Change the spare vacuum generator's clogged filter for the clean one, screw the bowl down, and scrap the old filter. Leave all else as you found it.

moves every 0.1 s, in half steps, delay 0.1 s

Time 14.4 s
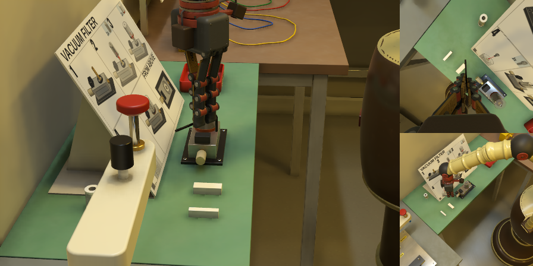C526 R499615507503600495437506577003e575491554

R494486538477528487500
R494488538479528485500
R492486538479526485500
R492486534481522487500
R495486528484520491500
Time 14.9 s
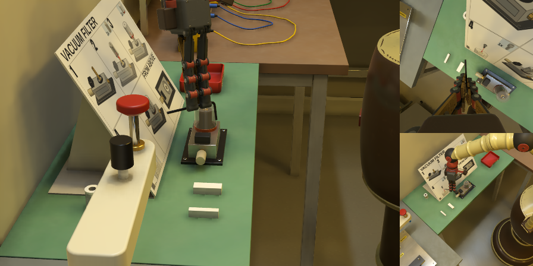C526 R497612516512596474458528586003e572490564

R499488522488516493500
R499490516492510496500
R502494510496506496500
R502496504498502498500
R502496500
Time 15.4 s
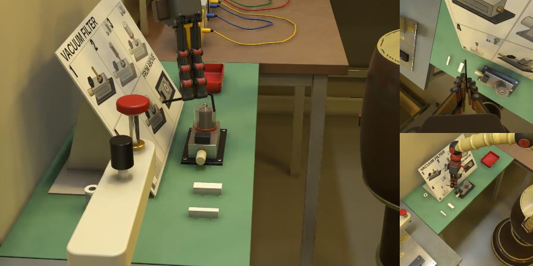C526 R496611520513593465469537587003e571490568

hold
hold
R502496506502504502500
R504496510504510500500
R503496514506518500500
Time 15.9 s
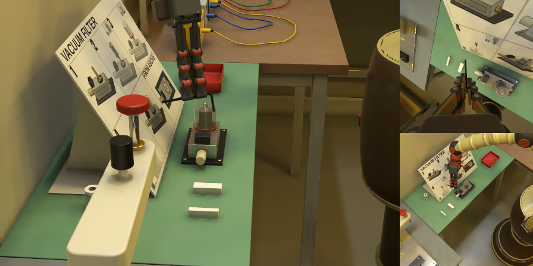C526 R495611521512593466471536589003e572489568

R505496518508522500500
R503496522512528501500
R503496526514534499500
R501496526514536499500
R501496526514536501500
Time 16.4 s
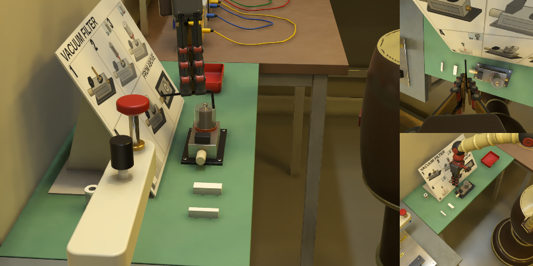C526 R496611526505596473495528596003e575486569

R503496528514536501500
R503494528514538501500
R505496528514538499500
R505496526516536499500
R503496526516536501500
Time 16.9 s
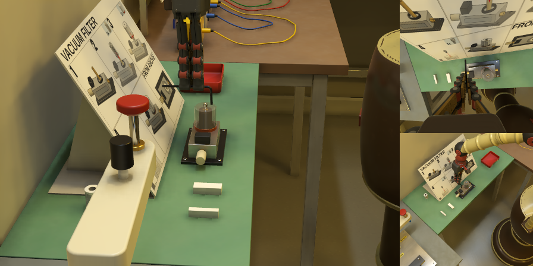C526 R496611532498599484526516595003e579483569

R503494526516536501500
R503494528514536501500
R503494528514536499500
R507498526510538498500
R509498522506538500500
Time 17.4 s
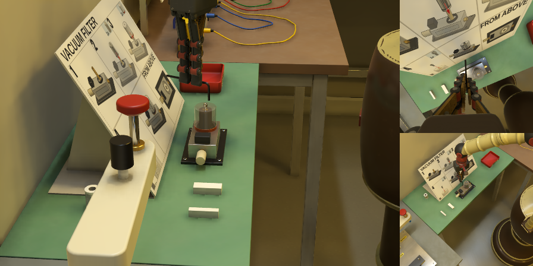C526 R496611538496600497555505584003e580482568

R511498521504540500500
R511498519502540500500
R511500517500540500500
R511500517500538500500
R513498519500538500500
